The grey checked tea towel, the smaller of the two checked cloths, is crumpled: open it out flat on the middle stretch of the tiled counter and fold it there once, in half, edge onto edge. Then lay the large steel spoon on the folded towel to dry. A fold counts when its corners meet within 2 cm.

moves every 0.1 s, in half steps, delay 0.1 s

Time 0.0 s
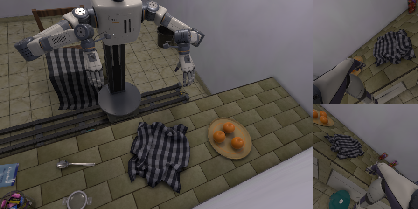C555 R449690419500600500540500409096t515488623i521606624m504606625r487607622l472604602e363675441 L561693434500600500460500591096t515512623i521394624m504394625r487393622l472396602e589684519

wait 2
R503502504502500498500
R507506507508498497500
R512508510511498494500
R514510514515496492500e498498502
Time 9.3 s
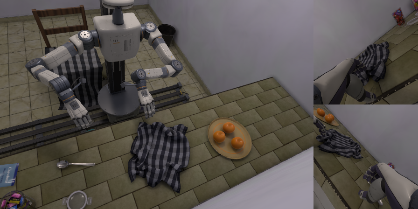C555 R438725370514598485568479429034t515522625i521571625m504572625r488573622l473575609e358715445 L514743402515593465463538585077t515499625i521407625m504407625r488406622l472406607e562732489

R500520500e502530498 L500522500e500526498
R500510500
hold
hold
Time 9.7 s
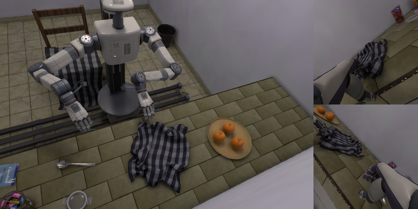C555 R438730370514598485568479429034t515522625i521571625m504572625r488572622l473575609e358721444 L514748402515593466463538585077t515499625i521407625m504407625r488406622l472406607e562737489

hold
hold
L500506500t500502500i500501501
L500512500t500497500i500503501m500501500
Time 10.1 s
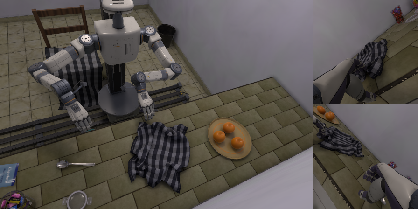C555 R438730370514598485568479429034t515522625i521571625m504572625r488572622l473575609e358721444 L514748402515593466463538585078t515499625i521407625m504407625r488406622l472406607e562737489

L500520500t500499499i500501500
L502526498t500497500i500503500
L502534498t500491500i500505500m500503500
L500538498t500501500i500498500m500501500
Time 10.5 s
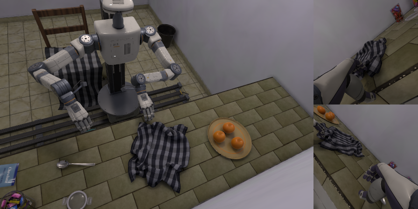C555 R438730370514598485568479429034t515522625i521571625m504572625r488572622l473575609e358721444 L514752402515593466463538585074t515497625i521410626m504408625r488406622l472406607e562739489

L500536498i500497500m500499500
L502532498
L502522500m500499500
L500514500
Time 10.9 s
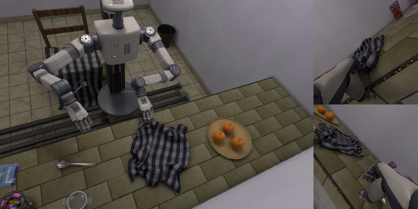C555 R438730370514598485568479429034t515522625i521571625m504572625r488572622l473575609e358721444 L515760401515593466463538585075t515498624i521408626m504407625r488406622l472406607e561743491

L500508500
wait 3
L500502500
L500504500
L500506500
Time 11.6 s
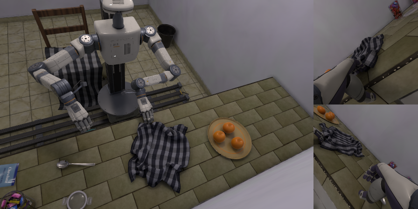C555 R438730370514598485568479429034t515522625i521571625m504572625r488572622l473575609e358721444 L515761401515593465463538585076t515498624i521408626m504407625r488406622l472406607e561744491

Li500499500r500504500l500503501
L500504502t500494500i500503500m500502500r500506500l500505502
L498504502t500496500i500504500m500505500r500504500l500503501
L499502504502500500500t500496500i500505500r500503500l500502501
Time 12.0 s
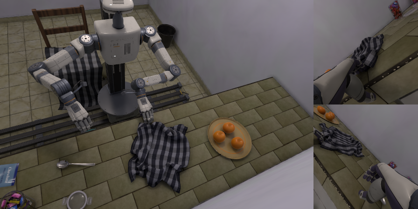C555 R438730370514598485568479429034t515522625i521571625m504572625r488572622l473575609e358721444 L515761402515592465463538585075t515497624i521407625m504407625r488410622l472408608e561744492

L497502505t500496500i500505500m500505500r500504500l500504500
L497502507i500506500m500505500
L497502505t500496500i500506500m500505500r500505500l500504500
L497502505t500496500i500506500m500505500
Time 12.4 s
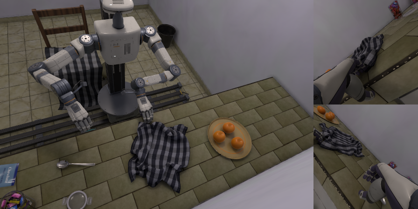C555 R438730370514598485568479429034t515522625i521571625m504572625r488572622l473575609e358721444 L514761403515592465463538585066t515492624i521411625m504411625r488415622l473414609e562744491

L497502505t500496500i500506500m500499500r500505500l500504500
L497502507t500496500i500506500m500499500
L497502507t500496500i500506500r500505500l500504500
L497500505t500496500i500506500l500503500
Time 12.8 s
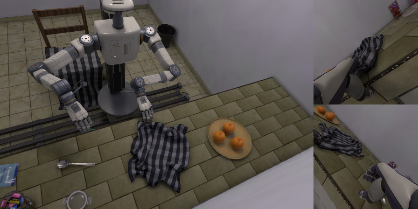C555 R438730370514598485568479429034t515522625i521571625m504572625r488572622l473575609e358721444 L514760404515592465463538585059t515487624i521415625m504411625r488420622l473418609e562745492

L499500504t500496500i500511500r500505500l500505500
L499500504t500496500i500506500l500504500
L497500507i500510500r500505500l500505500
Lt500497500i500505500r500504500l500504500
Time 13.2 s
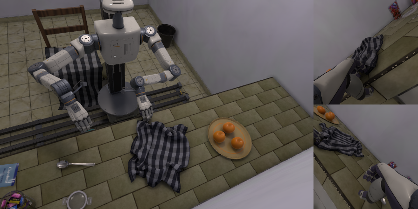C555 R438730370514598485568479429034t515522625i521571625m504572625r488572622l473575609e358721444 L513760405515593465463538585051t515482624i521420625m504411625r488425622l473423609e562744492

L497502505t500497500i500510500r500505500l500505500
L497502505t500496500i500505500l500504500
L497502507t500496500i500506500r500505500l500505500
L499502504t500496500i500499500
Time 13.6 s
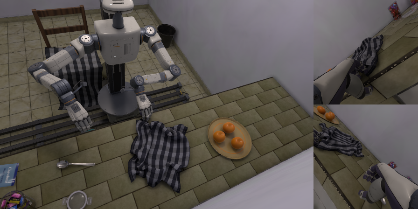C555 R438730370514598485568479429034t515522625i521571625m504572625r488572622l473575609e358721444 L513759406515592465463538585045t515478625i521425626m504411625r488431622l472429609e562745492

L499502504t499491500r500505500l500505500
L499500504t500493498i499506499m500503500r500491500l500491500
L499500506t501485495i499513498m500507499r500492500l500491500
L499500506t503477491i499519496m500510499r500494500l500493500
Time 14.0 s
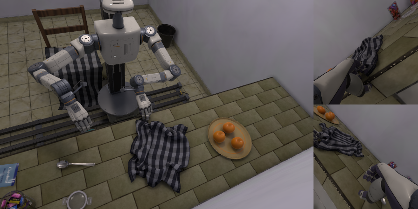C555 R438730370514598485568479429034t515522625i521571625m504572625r488572622l473575609e358721444 L512759407515593466463538585036t515470624i521426625m504413625r488430622l472428610e562745492

L497500505t502478492i500517496m500509499
L497502505t501485495m500506500r500502500l500502500
L500504502t501491498i500508499m500504500r500504500l500504500
L500504502t501491497i500507499m500504500r500505500l500505500
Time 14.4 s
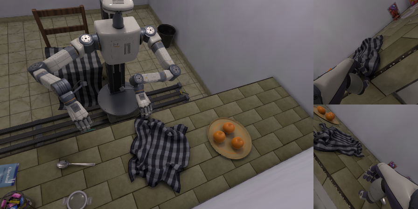C555 R438730371514598485568479429034t515522625i521571625m504572625r488572622l473575609e358721444 L512758408515593465463538585007t517453618i521440623m504423624r488427622l472425609e562745492

L500504502t501490496i500509498m500505499r500505500l500505500
Lt501490495i500510497r500504500l500504500
Lt500496499i499508498m500502500r500503500l500503500
Lt500498500i499507498r500502500l500502500
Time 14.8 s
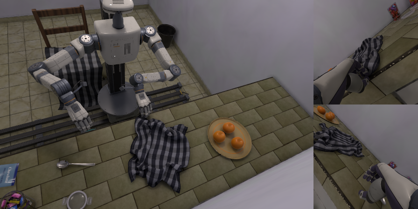C555 R438730371514598485568479429034t515522625i521571625m504572625r488572622l473575609e358721444 L511758409515593465463538585001t516450618i521440624m504428624r488434622l472432609e562745492

Lt501497499i499508498m500501500r500502500l500502500
Lt501495498i500509497
Lt501494498i500510497m500502500r500502500l501502500
Lt501493497i500511497m500502500
Lt501491496i499512496
L500500500500500500500t501490495i499513496m500502499r500501500l500501500
L500494502502500500500t502489494i499514495m500503499r500501500l500501500
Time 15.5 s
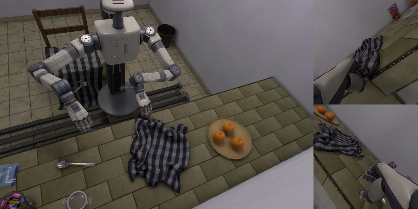C555 R438730371514598485568479429034t515522625i521571625m504572625r488572622l473575609e358721444 L511758409515592465463538585000t516449619i521441624m504431624r488437622l473434609e562745492

L501486504504500501500t502488494l500502500
L501470508504500501500t502487493i499514495m500502500r500501500
L500458512504500501500t503486493i499515495m500502500
L500460510504500501500t503485492i499516494m500502500r500502500l500501500
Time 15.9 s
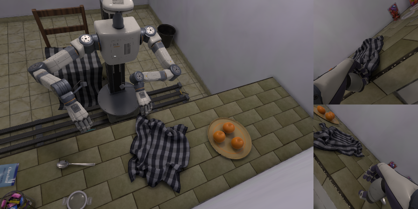C555 R438730370514598485568479429034t515522625i521571625m504572625r488572622l473575609e358721444 L512753410514594468462535586000t515449619i521442625m504434623r488438622l473436609e562742491

L501472506504500501500t504483491i499517493m500502500
L501486504t504482490i499518492m500503499r500502500l500502500
Lt504482490
hold
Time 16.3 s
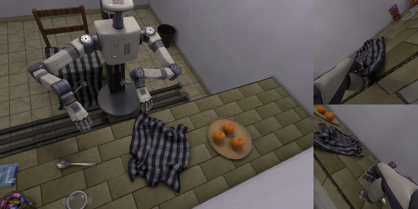C555 R438730370514598485568479429034t515522625i521571625m504572625r488572622l473575609e358721444 L512749411514594469462534586000t515448619i521441625m504437622r488440622l473438609e562740490

Lt504482490i499519492r500501500
hold
L500502498i499520492l500501500
L500508498496500499500t505482489m500501500
L500516498489500496500r500501500
L501526496485500494500t505481489
